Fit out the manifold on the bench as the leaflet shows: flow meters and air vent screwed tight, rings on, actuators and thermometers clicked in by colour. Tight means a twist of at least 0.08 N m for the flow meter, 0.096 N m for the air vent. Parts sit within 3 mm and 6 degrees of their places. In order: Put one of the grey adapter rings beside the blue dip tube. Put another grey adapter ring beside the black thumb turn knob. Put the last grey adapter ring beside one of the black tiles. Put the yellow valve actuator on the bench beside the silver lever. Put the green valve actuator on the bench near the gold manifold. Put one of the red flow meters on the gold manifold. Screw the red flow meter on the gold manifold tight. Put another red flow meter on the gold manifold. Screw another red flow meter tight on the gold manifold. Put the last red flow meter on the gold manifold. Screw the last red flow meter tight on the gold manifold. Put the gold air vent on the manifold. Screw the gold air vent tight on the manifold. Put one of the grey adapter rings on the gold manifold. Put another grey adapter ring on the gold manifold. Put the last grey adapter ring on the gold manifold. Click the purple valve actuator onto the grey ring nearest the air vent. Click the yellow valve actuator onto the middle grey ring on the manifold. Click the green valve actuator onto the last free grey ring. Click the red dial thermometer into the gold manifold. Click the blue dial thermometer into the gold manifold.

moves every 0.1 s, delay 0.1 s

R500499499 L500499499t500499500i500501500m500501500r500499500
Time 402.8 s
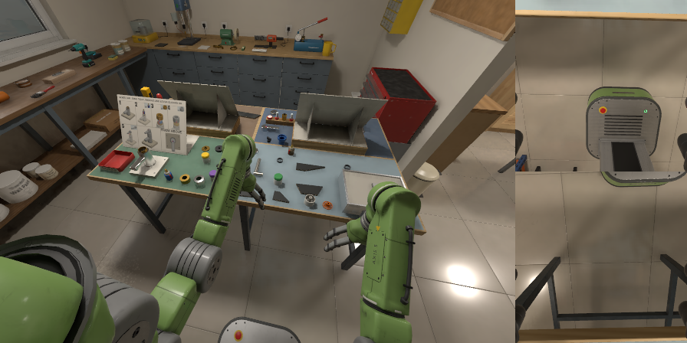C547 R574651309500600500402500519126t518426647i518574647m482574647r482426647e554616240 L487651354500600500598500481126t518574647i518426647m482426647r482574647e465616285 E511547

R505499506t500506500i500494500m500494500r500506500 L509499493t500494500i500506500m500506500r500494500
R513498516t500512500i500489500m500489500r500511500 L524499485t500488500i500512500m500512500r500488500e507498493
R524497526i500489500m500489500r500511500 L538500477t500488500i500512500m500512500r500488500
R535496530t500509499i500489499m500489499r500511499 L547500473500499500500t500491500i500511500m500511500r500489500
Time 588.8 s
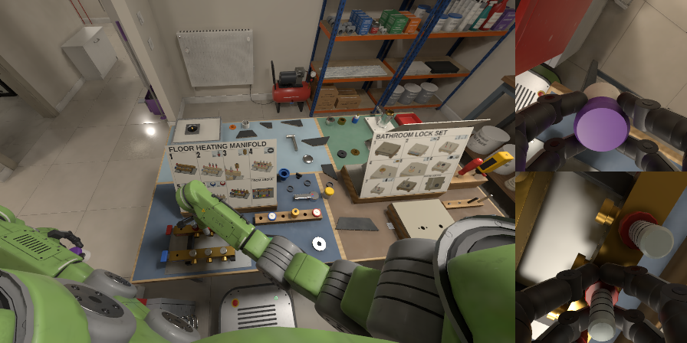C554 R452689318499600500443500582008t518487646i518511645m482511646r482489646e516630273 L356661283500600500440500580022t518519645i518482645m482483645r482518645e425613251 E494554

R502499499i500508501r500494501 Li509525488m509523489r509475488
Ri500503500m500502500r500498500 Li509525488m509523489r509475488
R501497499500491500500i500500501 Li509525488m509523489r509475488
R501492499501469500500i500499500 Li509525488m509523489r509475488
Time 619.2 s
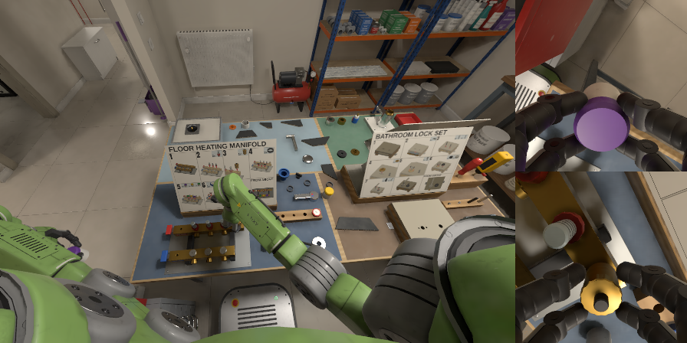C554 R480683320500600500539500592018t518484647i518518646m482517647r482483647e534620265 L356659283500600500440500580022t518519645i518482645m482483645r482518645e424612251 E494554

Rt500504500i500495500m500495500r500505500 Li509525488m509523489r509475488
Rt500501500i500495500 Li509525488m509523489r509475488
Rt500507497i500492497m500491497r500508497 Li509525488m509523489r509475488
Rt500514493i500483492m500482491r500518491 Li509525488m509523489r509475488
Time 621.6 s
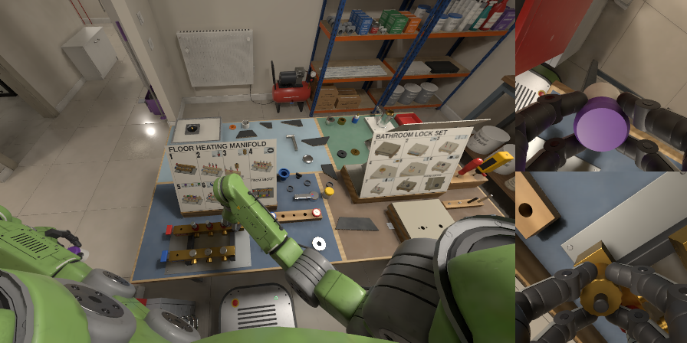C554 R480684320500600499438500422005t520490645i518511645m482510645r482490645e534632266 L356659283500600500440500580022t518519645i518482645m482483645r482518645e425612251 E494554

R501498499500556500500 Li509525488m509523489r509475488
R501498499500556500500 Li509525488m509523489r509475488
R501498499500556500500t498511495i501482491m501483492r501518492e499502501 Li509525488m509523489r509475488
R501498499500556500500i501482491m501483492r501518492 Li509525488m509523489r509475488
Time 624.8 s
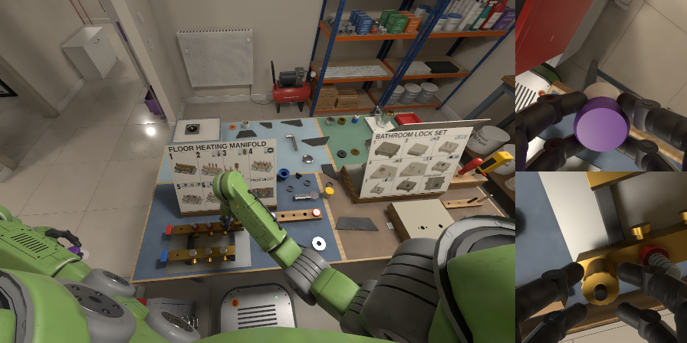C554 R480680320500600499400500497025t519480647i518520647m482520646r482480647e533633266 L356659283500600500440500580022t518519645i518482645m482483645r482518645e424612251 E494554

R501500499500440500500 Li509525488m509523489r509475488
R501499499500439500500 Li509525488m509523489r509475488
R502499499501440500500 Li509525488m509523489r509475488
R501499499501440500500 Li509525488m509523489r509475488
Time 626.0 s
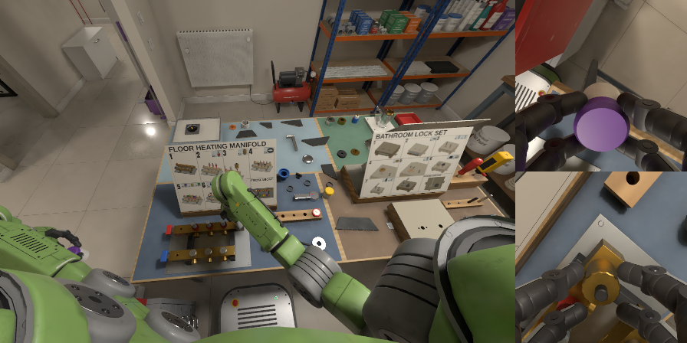C554 R480680320501600500586499449025t519480647i518520647m482520646r482480647e534623265 L356659283500600500440500580022t518519645i518482645m482483645r482518645e424612251 E494554

R501499499500440500500 Li509525488m509523489r509475488
R502499499501440500500 Li509525488m509523489r509475488
R501500499500439500500 Li509525488m509523489r509475488
R501501499500439500500 Li509525488m509523489r509475488
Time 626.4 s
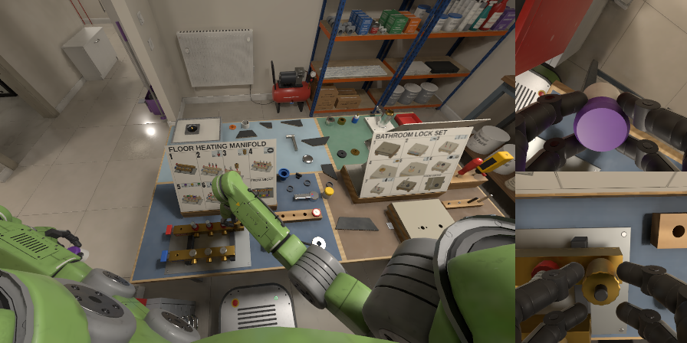C554 R480680320500600500595499531025t519480647i518520647m482520646r482480647e534620265 L356659283500600500440500580022t518519645i518482645m482483645r482518645e424612251 E494554

R501505499500440500500 Li509525488m509523489r509475488
R501509499500440501500 Li509525488m509523489r509475488
R501509499500455501500 Li509525488m509523489r509475488
R502504500500478500500 Li509525488m509523489r509475488
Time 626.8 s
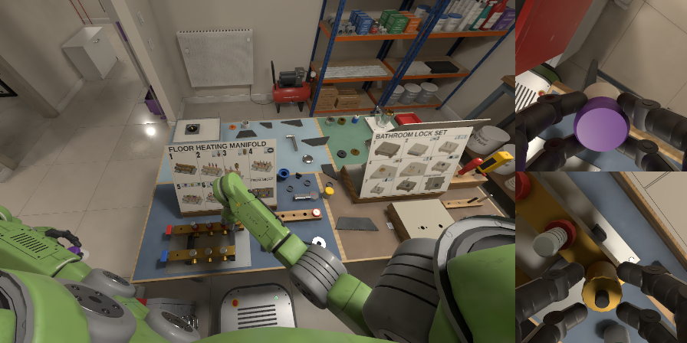C554 R480683320500600500544500590025t519480647i518520647m482520646r482480647e534618265 L356659283500600500440500580022t518519645i518482645m482483645r482518645e424612251 E494554

Li509525488m509523489r509475488
Li509525488m509523489r509475488
Rt500502500r500501500 Li509525488m509523489r509475488
Rt500506500i500495500m500495500r500505500 Li509525488m509523489r509475488
Li509525488m509523489r509475488
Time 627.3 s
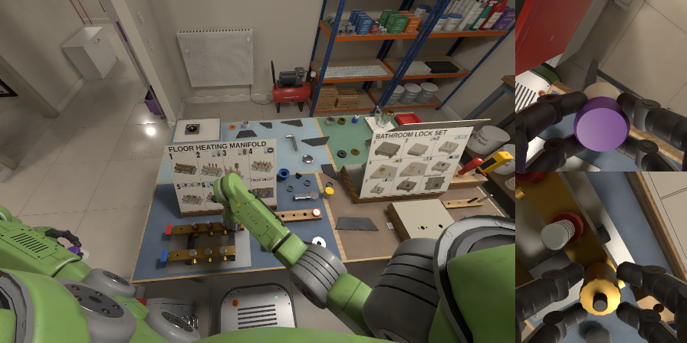C554 R480684321500600500540500592024t519481647i518520647m482520646r482481647e534618265 L356659283500600500440500580022t518519645i518482645m482483645r482518645e424612251 E494554

Rt500506500i500495500r500505500 Li509525488m509523489r509475488
Ri500495500m500495500r500505500 Li509525488m509523489r509475488
R501500499t500507497i500492497m500493497r500508497 Li509525488m509523489r509475488
Rt500513494i500483493m500483493r500517492 Li509525488m509523489r509475488
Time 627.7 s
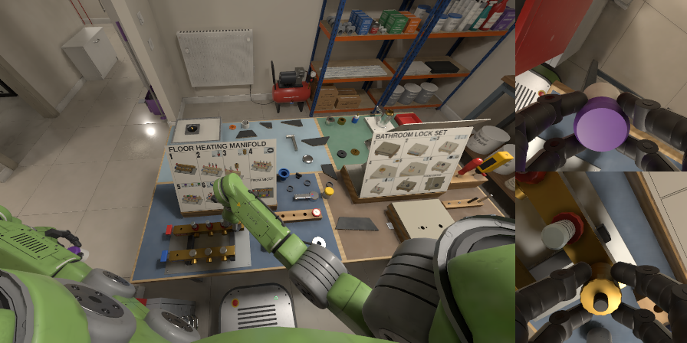C554 R480684321500600500540500592013t519486647i518515647m482515647r482486647e534618265 L356659283500600500440500580022t518519645i518482645m482483645r482518645e424612251 E494554

Rt500516492i500479490m500479490r500522489 Li509525488m509523489r509475488
Rt499513494i500482491m500482492r500519491 Li509525488m509523489r509475488
R501498499501513501500t499511495i500484492m500485493r500517492 Li509525488m509523489r509475488
R501498499501535501500t499509496i500485493r500516493 Li509525488m509523489r509475488
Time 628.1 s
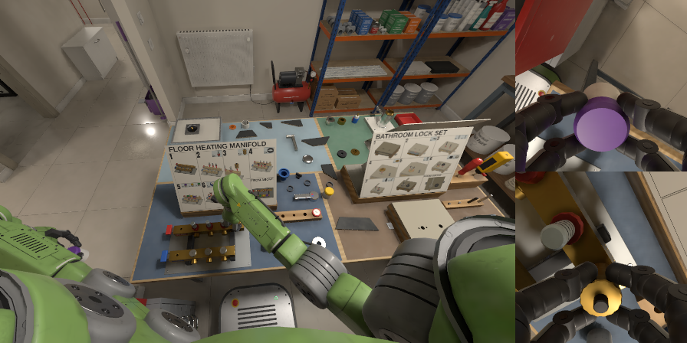C554 R480684320500600500542500591005t520490645i518511645m482510645r482489645e534619265 L356659283500600500440500580022t518519645i518482645m482483645r482518645e424612251 E494554

R501498499500550500500i500486494m500487494r500515493 Li509525488m509523489r509475488
R501498499500555500500 Li509525488m509523489r509475488
R501498499500556500500t499511495i500484492m500485493r500517492e499503501 Li509525488m509523489r509475488
R501498499500556500500t499512494i500482491m500483492r500519491 Li509525488m509523489r509475488
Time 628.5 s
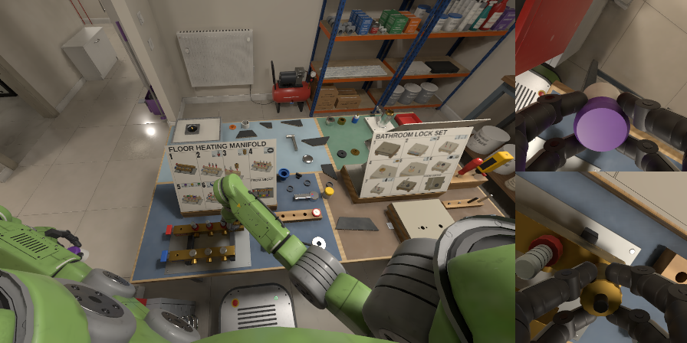C554 R480684320500600500590500543006t519490645i518511645m482511645r482489645e534621265 L356659283500600500440500580022t518519645i518482645m482483645r482518645e424612251 E494554

R501498499500556500500m500482491r500519490 Li509525488m509523489r509475488
R501498499500556500500m500483492r500519491 Li509525488m509523489r509475488
R501498499500556500500 Li509525488m509523489r509475488
R501498499501556500500 Li509525488m509523489r509475488
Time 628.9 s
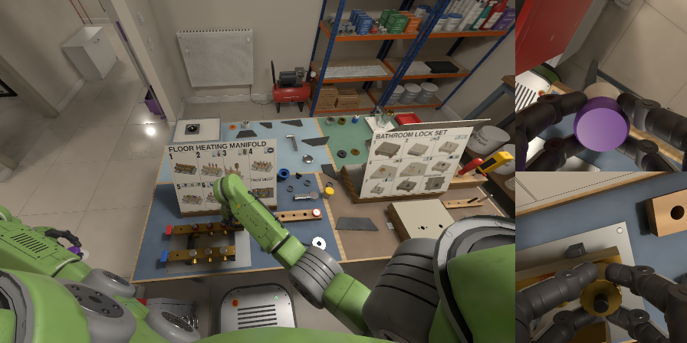C554 R480684320500600500594499466005t519490645i518511645m482510645r482489645e534624265 L356659283500600500440500580022t518519645i518482645m482483645r482518645e424612251 E494554

R501498499501555500500 Li509525488m509523489r509475488
R501498499500555500500 Li509525488m509523489r509475488
R501498500500556500500 Li509525488m509523489r509475488
R501498500500556500500 Li509525488m509523489r509475488
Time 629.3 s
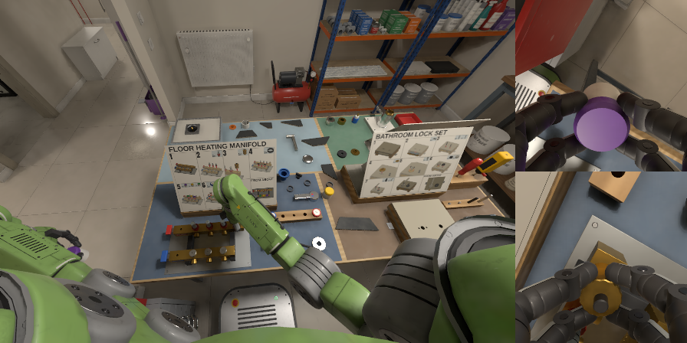C554 R480684320500600500542500409005t519490645i518511645m482510645r482489645e534627265 L356659283500600500440500580022t518519645i518482645m482483645r482518645e424612251 E494554

R501498499500556500500 Li509525488m509523489r509475488
R501498499500556500500 Li509525488m509523489r509475488
R501498499500556500500 Li509525488m509523489r509475488
R501498499500555500500 Li509525488m509523489r509475488
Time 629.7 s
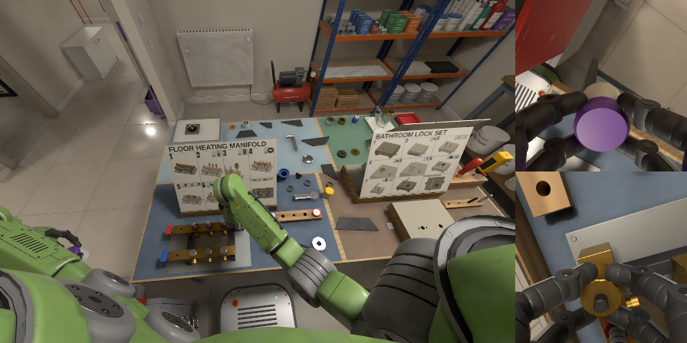C554 R480684320500600500464500407005t519490645i518511645m482510645r482489645e534630265 L356659283500600500440500580022t518519645i518482645m482483645r482518645e424612251 E494554

R502498499500555500500 Li509525488m509523489r509475488
R501498499500556500500e500502501 Li509525488m509523489r509475488
R501498499500556500500 Li509525488m509523489r509475488
R501498499500556500500 Li509525488m509523489r509475488
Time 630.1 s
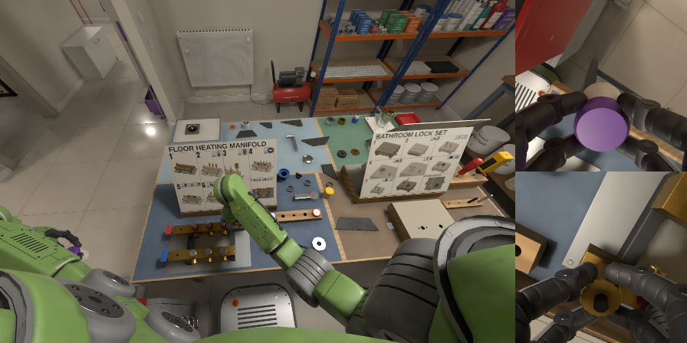C554 R480684320500600500408500460005t520490645i518511645m482510645r482489645e534632265 L356659283500600500440500580022t518519645i518482645m482483645r482518645e425612251 E494554

R501499499500556500500 Li509525488m509523489r509475488
R501499499500556500500 Li509525488m509523489r509475488
R501498499500555500500 Li509525488m509523489r509475488
R501498499500555501500 Li509525488m509523489r509475488
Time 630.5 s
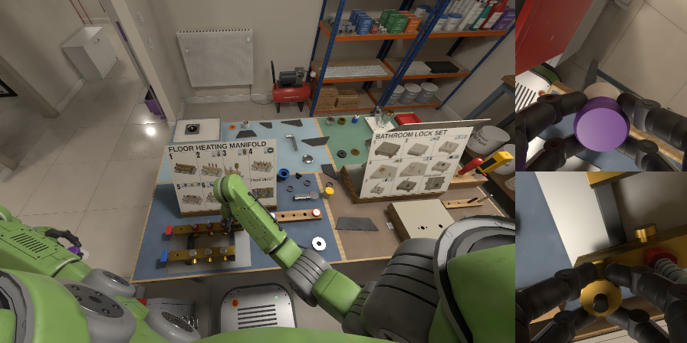C554 R480684320500600500407500537005t520490645i518511645m482510645r482489645e533635266 L356659283500600500440500580022t518519645i518482645m482483645r482518645e424612251 E494554

R501498499500556501500 Li509525488m509523489r509475488
R501498499500556500500 Li509525488m509523489r509475488
R501498499500542500500 Li509525488m509523489r509475488
R501498499500521500500 Li509525488m509523489r509475488
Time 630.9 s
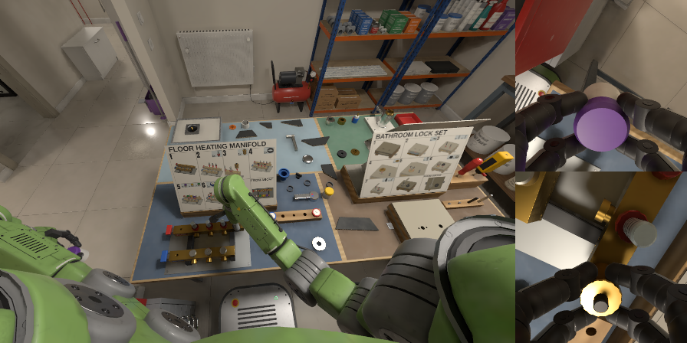C554 R480684320500600500460500592005t520490645i518511645m482510645r482489645e533637266 L356659283500600500440500580022t518519645i518482645m482483645r482518645e424612251 E494554

Li509525488m509523489r509475488
Rt499507497i500489495m500490495r500511495 Li509525488m509523489r509475488
Li509525488m509523489r509475488
Li509525488m509523489r509475488
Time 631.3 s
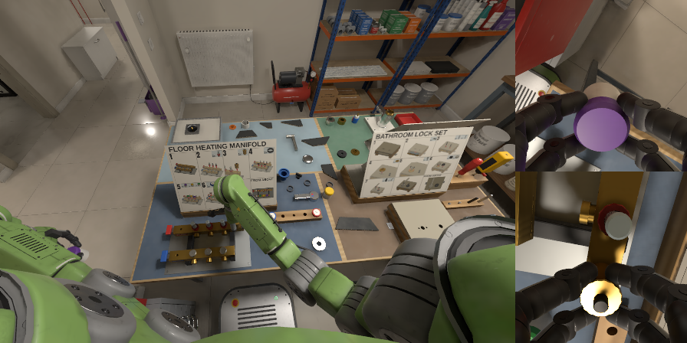C554 R480684320500600500469500595006t520490645i518512645m482511645r482489645e533637266 L356659283500600500440500580022t518519645i518482645m482483645r482518645e424612251 E494554

Rr500512495 Li509525488m509523489r509475488
R501497499 Li509525488m509523489r509475488
Li509525488m509523489r509475488
Li509525488m509523489r509475488
Li509525488m509523489r509475488
Li509525488m509523489r509475488
Rt499505497i500491496m500492496r500509496 Li509525488m509523489r509475488
Rt500502499i500497499m500498499r500503499 Li509525488m509523489r509475488
Rt500499500i500501500m500501500r500499500 Li509525488m509523489r509475488
Rt500499500i500501500m500501500r500499500 Li509525488m509523489r509475488
Rt500498500i500502500m500502500r500498500 Li509525488m509523489r509475488
Rt500498500i500502500m500502500r500498500 Li509525488m509523489r509475488
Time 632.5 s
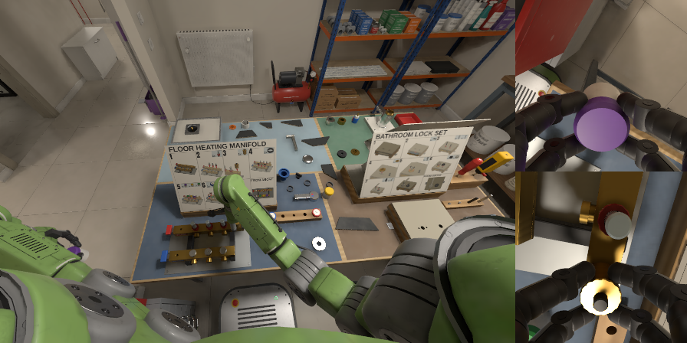C554 R480684320500600500469500595010t520488646i518514646m482513645r482486646e533637266 L356659283500600500440500580022t518519645i518482645m482483645r482518645e424612251 E494554

Rt499494500i500505500m500505500r500495500 Li509525488m509523489r509475488
R501500499t499493500i500507500m500507501r500494500 Li509525488m509523489r509475488
Ri500505500m500508501r500494500 Li509525488m509523489r509475488
Rt499497501i500502501m500504501r500497500 Li509525488m509523489r509475488
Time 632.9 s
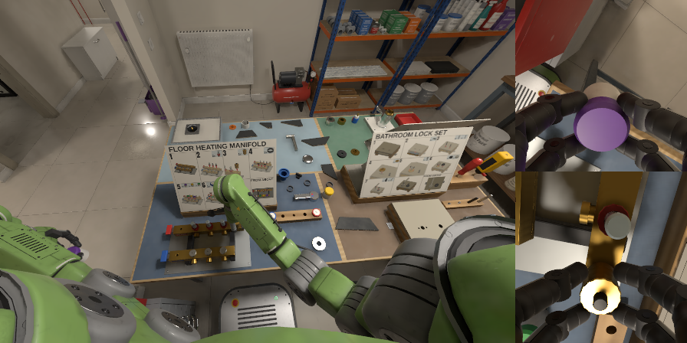C554 R480684321500600500469500595023t519481646i518520646m482519646r482481646e533637266 L356659283500600500440500580022t518519645i518482645m482483645r482518645e424612251 E494554

R501498499500495500500m500501501 Li509525488m509523489r509475488
R501493499500475500500 Li509525488m509523489r509475488
R501489499500455500500 Li509525488m509523489r509475488
R501491499500445500500 Li509525488m509523489r509475488
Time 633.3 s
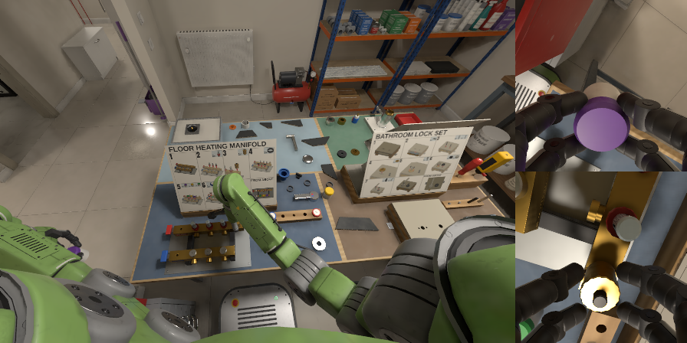C554 R480681321500600500441500580024t518480647i518520647m482520647r482480646e533635266 L356659283500600500440500580022t518519645i518482645m482483645r482518645e424612251 E494554

R502495499500444500500 Li509525488m509523489r509475488
R502498499500443500500e501490499 Li509525488m509523489r509475488
R501499499500443500500 Li509525488m509523489r509475488
R501499499500443500500 Li509525488m509523489r509475488
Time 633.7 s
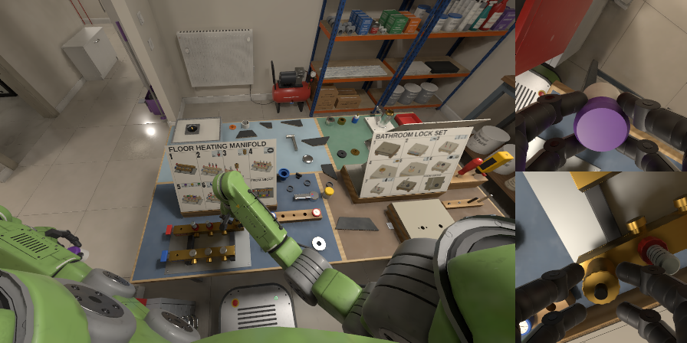C554 R480680321500600499401500513024t518480647i518520647m482520647r482480646e533632266 L356659283500600500440500580022t518519645i518482645m482483645r482518645e424612251 E494554

R501499499500443501500 Li509525488m509523489r509475488
R501500499500443500500 Li509525488m509523489r509475488
R501499499500443500500 Li509525488m509523489r509475488
R501499499500443500500 Li509525488m509523489r509475488
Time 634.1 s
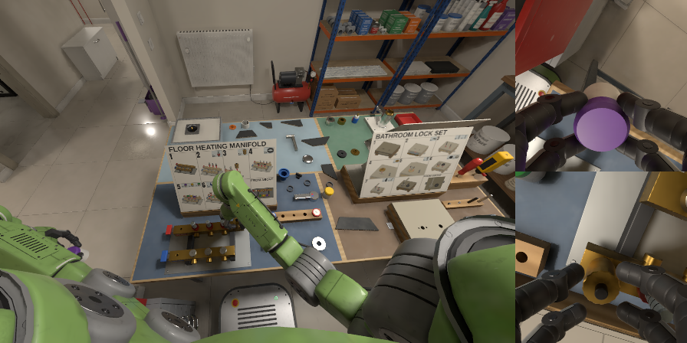C554 R480680320500600499423500436024t518480647i518520647m482520647r482480646e533629266 L356659283500600500440500580022t518519645i518482645m482483645r482518645e424612251 E494554

R501499499500443500500 Li509525488m509523489r509475488
R501500499501443500500 Li509525488m509523489r509475488
R501500499500443500500 Li509525488m509523489r509475488
R501499499500443500500e501489499 Li509525488m509523489r509475488
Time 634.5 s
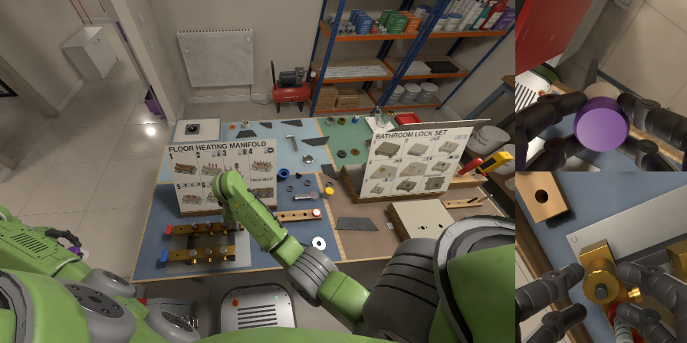C554 R480680320501600499493500400024t518480647i518520647m482520647r482480646e533626266 L356659283500600500440500580022t518519645i518482645m482483645r482518645e424612251 E494554

R501499500500443501500 Li509525488m509523489r509475488
R502500499500443501500 Li509525488m509523489r509475488
R502499499500444500500 Li509525488m509523489r509475488
R501499499501444500500 Li509525488m509523489r509475488
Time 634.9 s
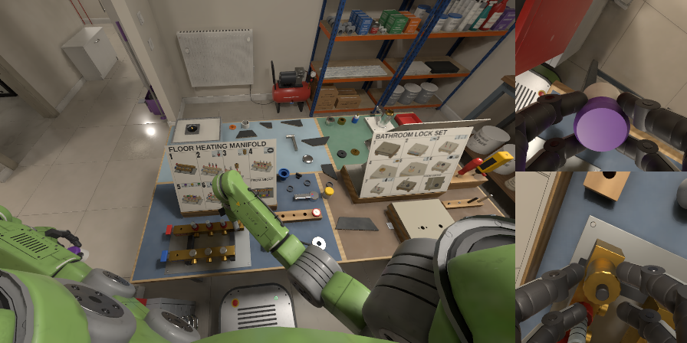C554 R480680321501600499567499426024t518480647i518520647m482520647r482480646e534623265 L356659283500600500440500580022t518519645i518482645m482483645r482518645e424612251 E494554

R501499499501443500500 Li509525488m509523489r509475488
R501499499500443500500 Li509525488m509523489r509475488
R501500499500443500500 Li509525488m509523489r509475488
R501501499500443500500 Li509525488m509523489r509475488
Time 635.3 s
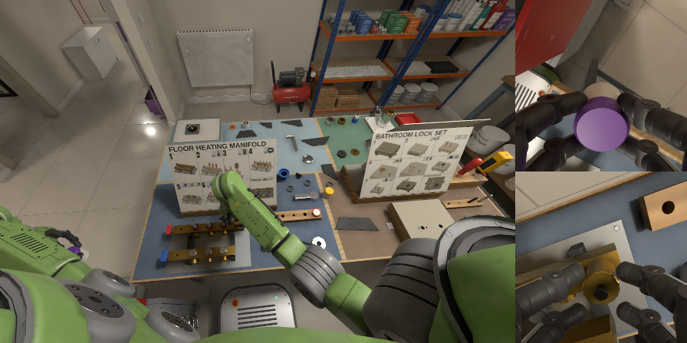C554 R480680321501600500600499498024t518480647i518520647m482520647r482480646e534620265 L356659283500600500440500580022t518519645i518482645m482483645r482518645e424612251 E494554

R502503499500443500500 Li509525488m509523489r509475488
R501506499500443501500 Li509525488m509523489r509475488
R501510499500448501500 Li509525488m509523489r509475488
R501507499500468500500 Li509525488m509523489r509475488
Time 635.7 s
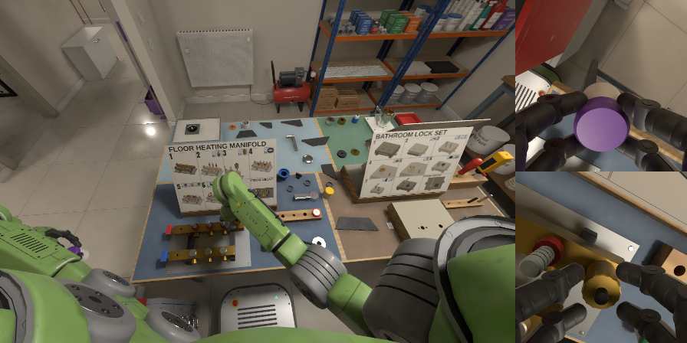C554 R480683321500600500571500570024t518480647i518520647m482520647r482480646e534618265 L356659283500600500440500580022t518519645i518482645m482483645r482518645e424612251 E494554

Li509525488m509523489r509475488
R501499500 Li509525488m509523489r509475488
Li509525488m509523489r509475488
Li509525488m509523489r509475488
Li509525488m509523489r509475488
R501500499 Li509525488m509523489r509475488
R501501499 Li509525488m509523489r509475488
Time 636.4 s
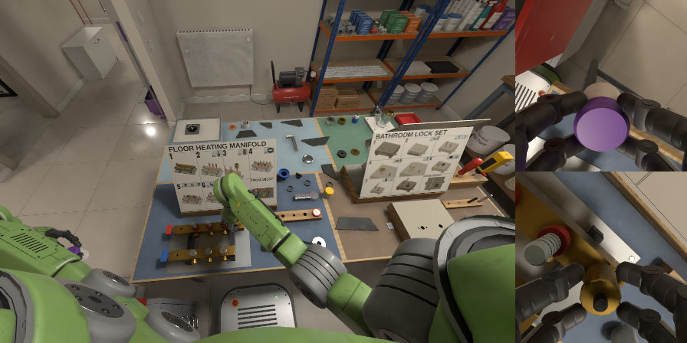C554 R480684321500600500564500577024t518480647i518520647m482520647r482480646e534618265 L356659283500600500440500580022t518519645i518482645m482483645r482518645e424612251 E494554

Li509525488m509523489r509475488
Li509525488m509523489r509475488
Li509525488m509523489r509475488
Rt500501500i500499500m500499500r500499501 Li509525488m509523489r509475488
Rt500505500i500495500m500495500r500504501 Li509525488m509523489r509475488
Li509525488m509523489r509475488
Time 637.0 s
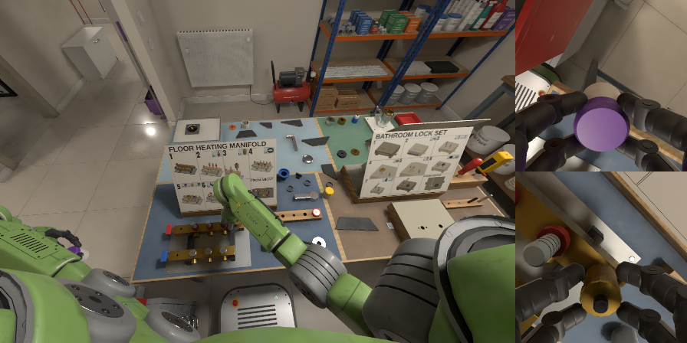C554 R480684321500600500564500577022t518481647i518519647m482519647r482479647e534618265 L356659283500600500440500580022t518519645i518482645m482483645r482518645e424612251 E494554

Rt500505500i500495500m500495500r500505500 Li509525488m509523489r509475488
Rt500505500i500495500m500495500r500506500 Li509525488m509523489r509475488
Rt500505498i500493497m500492497r500508497 Li509525488m509523489r509475488
Rt500516493i500477489m500476489r500524489 Li509525488m509523489r509475488
Rt500524486i500466479m500465478r500535478 Li509525488m509523489r509475488
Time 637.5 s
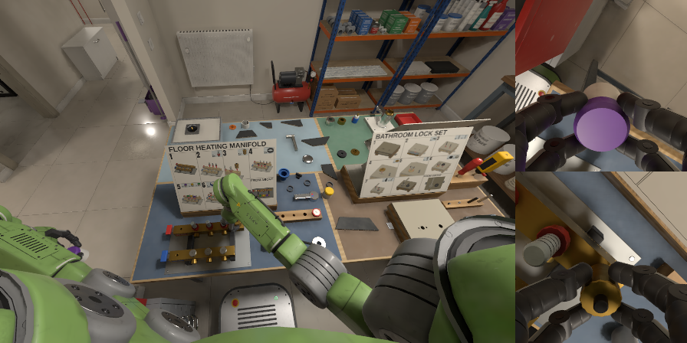C554 R480684321500600500564500577009t518487646i518512646m482514647r482486647e534618265 L356659283500600500440500580022t518519645i518482645m482483645r482518645e424612251 E494554

Rt500520489i500472484m500469482r500531482 Li509525488m509523489r509475488
R501498499500513500500t499515492i500476486m500473485r500528485 Li509525488m509523489r509475488
R501497498501535500500t499512494i500479489m500477488r500525488e500500500 Li509525488m509523489r509475488
R501497498501551501500t498511494i500480489r500524488 Li509525488m509523489r509475488
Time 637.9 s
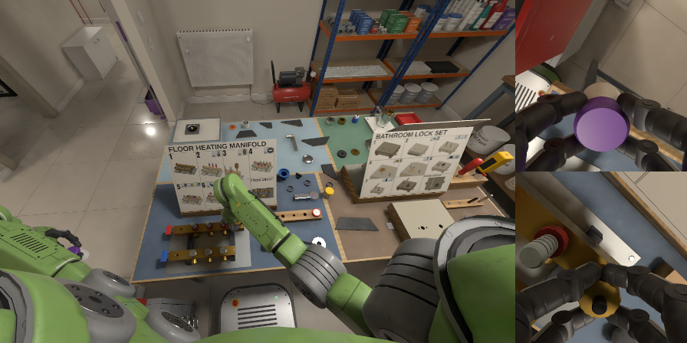C554 R480684320501600500573500568000t520493644i518508644m482510645r482488645e534619265 L356659283500600500440500580022t518519645i518482645m482483645r482518645e424612251 E494554

R501498499500556501500i500481490m500478489 Li509525488m509523489r509475488
R500498499500557500500t498510495m500479489r500522489 Li509525488m509523489r509475488
R500498499500557500500i500482491m500480490r500521490 Li509525488m509523489r509475488
R500498499500557500500t499509495i500483491 Li509525488m509523489r509475488
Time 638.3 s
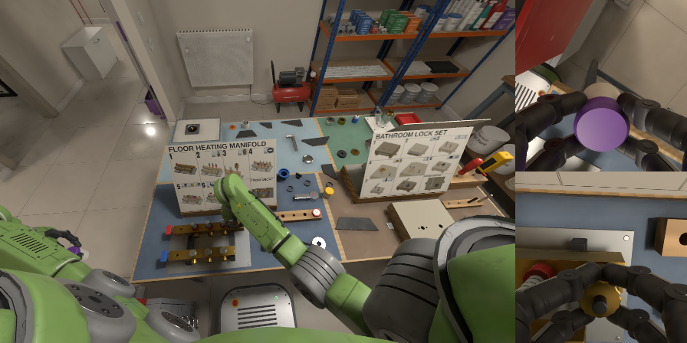C554 R480684320501600500600499496000t520493644i518508644m482511645r482488645e534621265 L356659283500600500440500580022t518519645i518482645m482483645r482518645e424612251 E494554

R500498499500557500500t499509496m500481491r500520491 Li509525488m509523489r509475488
R500498499501545500500t499508496i500484492m500482491 Li509525488m509523489r509475488
R500498500501527500500r500519491 Li509525488m509523489r509475488
R500498500500514500500t498507496i500485492m500483491r500518491 Li509525488m509523489r509475488
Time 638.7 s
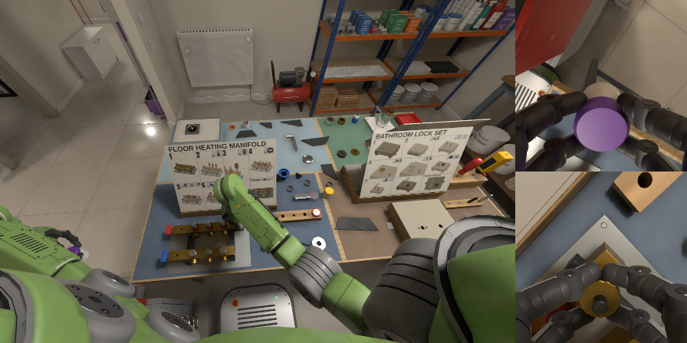C554 R480684320501600500574500432000t520493644i518508644m482511645r482488646e534624265 L356659283500600500440500580022t518519645i518482645m482483645r482518645e424612251 E494554

R500498500500510500500i500486493m500483492r500518492 Li509525488m509523489r509475488
R500498500500510500500m500484492r500517492 Li509525488m509523489r509475488
R500498500501510500500m500483492r500518492 Li509525488m509523489r509475488
R500498500501509500500t499508496i500484492m500482491r500519491 Li509525488m509523489r509475488
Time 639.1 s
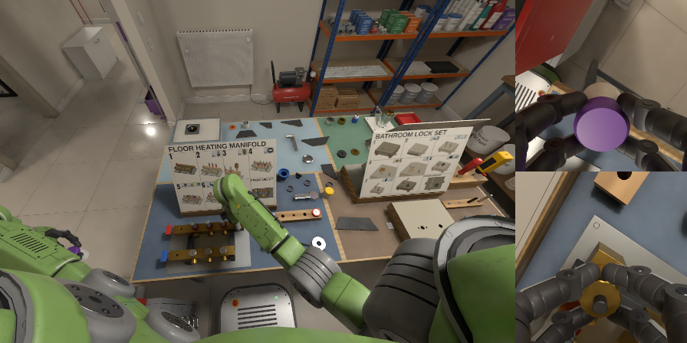C554 R480684320501600499562499421000t520492644i518508644m482511645r482488645e534625265 L356659283500600500440500580022t518519645i518482645m482483645r482518645e424612251 E494554

R500498500500509500500 Li509525488m509523489r509475488
R500498500500509500500 Li509525488m509523489r509475488
R500498500500510500500 Li509525488m509523489r509475488
R500498500501510501500 Li509525488m509523489r509475488
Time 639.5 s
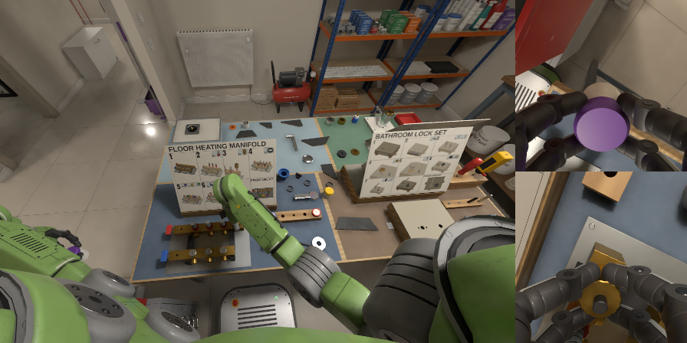C554 R480684320501600500551499414000t520492644i518508644m482511645r482488645e533625265 L356659283500600500440500580022t518519645i518482645m482483645r482518645e424612251 E494554

R500498500501510501500 Li509525488m509523489r509475488
R500498500500509500500 Li509525488m509523489r509475488
R500498500500510500500 Li509525488m509523489r509475488
R500498500500510500500 Li509525488m509523489r509475488
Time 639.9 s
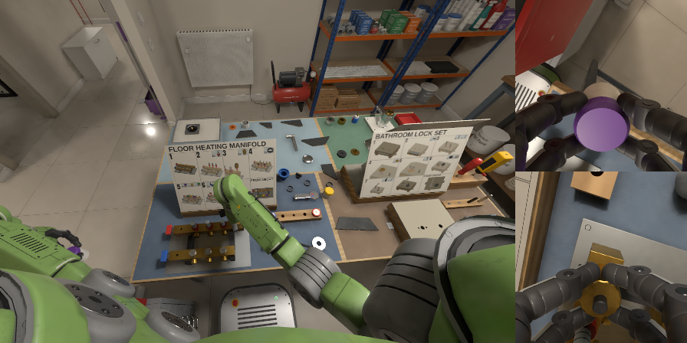C554 R480684320501600499538499408000t520492644i518508644m482511645r482488645e534626265 L356659283500600500440500580022t518519645i518482645m482483645r482518645e424612251 E494554

R500498500500510500500 Li509525488m509523489r509475488
R500498500500510500500 Li509525488m509523489r509475488
R501498500501510500500 Li509525488m509523489r509475488
R501498500501510500500 Li509525488m509523489r509475488
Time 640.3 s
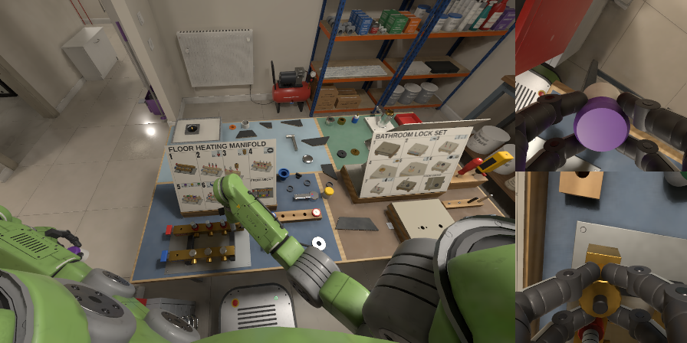C554 R480684320500600499525499403000t520492644i518508644m482511645r482488645e534626265 L356659283500600500440500580022t518519645i518482645m482483645r482518645e424612251 E494554

R501498500500510500500t499510496i500483492m500480491r500520491 Li509525488m509523489r509475488
R500498500500508500500 Li509525488m509523489r509475488
R500498500500506500500 Li509525488m509523489r509475488
R500498500500505500500i500485493m500480491r500518492 Li509525488m509523489r509475488
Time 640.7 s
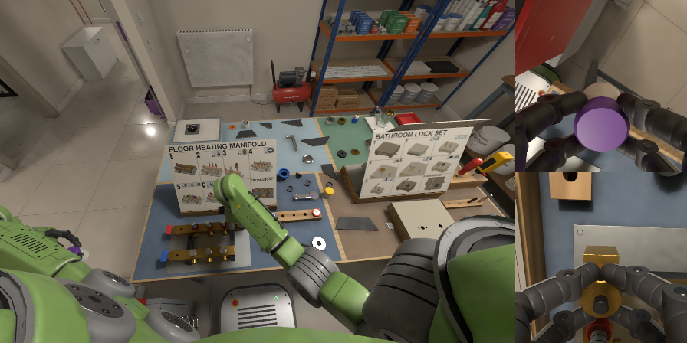C554 R480684320501600499514499401000t520492644i518507644m482512646r482489645e534627266 L356659283500600500440500580022t518519645i518482645m482483645r482518645e424612251 E494554

R500498500500505500500t499507497i500488494m500483493r500515493 Li509525488m509523489r509475488
R500498500501504500500t499505498i500491496m500486494r500512495 Li509525488m509523489r509475488
R500498499501504500500t499503499i500494497m500488495r500510496 Li509525488m509523489r509475488
R501499499500499500500t499502499i500495498m500489496r500509497 Li509525488m509523489r509475488
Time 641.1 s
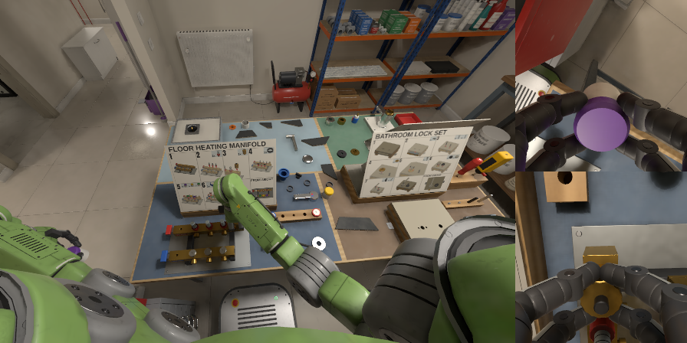C554 R480684321500600500509500400000t520492645i518507645m482513646r482489646e534627265 L356659283500600500440500580022t518519645i518482645m482483645r482518645e424612251 E494554

Li509525488m509523489r509475488
Rr500509496 Li509525488m509523489r509475488
Li509525488m509523489r509475488
R501500499500501500500 Li509525488m509523489r509475488
Rm500489496 Li509525488m509523489r509475488
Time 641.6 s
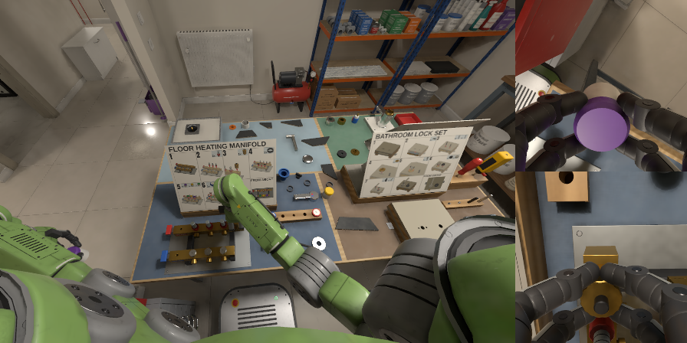C554 R480684321500600499510499401000t520492645i518507645m482513646r482488646e534627265 L356659283500600500440500580022t518519645i518482645m482483645r482518645e424612251 E494554

Rt499498500i500500499m500494497r500504498 Li509525488m509523489r509475489
Rt499492501i500508501m500502499r500496500 Li509525488m509523489r509475489
Rt499489502i500513502m500506500r500492501 Li509525488m509523489r509475488
Rt499489502i500514502m500507501r500492501 Li509525488m509523489r509475488
Rt500494501i500514502m500506501r500493501 Li509525488m509523489r509475488
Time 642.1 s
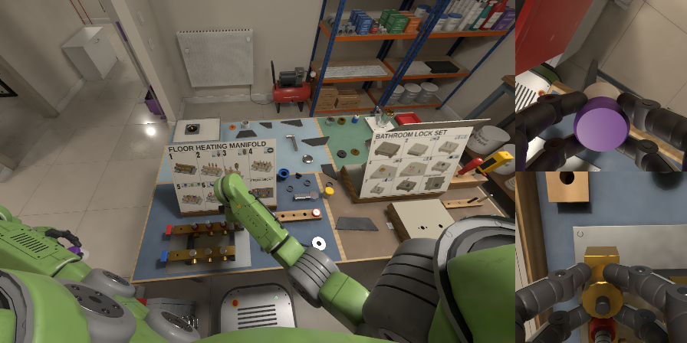C554 R480684320500600499510499401018t519482646i518516646m482518646r482482646e534627265 L356659283500600500440500580022t518519645i518482645m482483645r482518645e424612251 E494554

Rt500498500i500506501r500497500 Li509525488m509523489r509475489
Ri500501500m500501500r500499500 Li509525488m509523489r509475489
R501494499i500498500m500499500r500501500 Li509525488m509523489r509475488
R502481499 Li509525488m509523489r509475488
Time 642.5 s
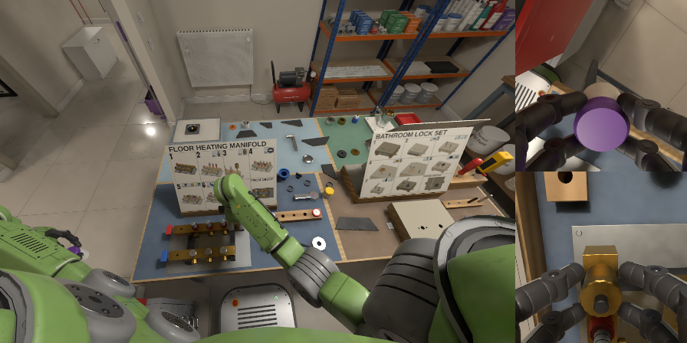C554 R481684320500600499510499400026t519480647i518521647m482521647r482479647e534627265 L356659283500600500440500580022t518519645i518482645m482483645r482518645e424612251 E494554

R506471498500502500500 Li509525488m509523489r509475488
R520472493500506500500 Li509525488m509523489r509475489
R535480487500511500500 Li509525488m509523489r509475489
R547493483500515500500 Li509525488m509523489r509475488
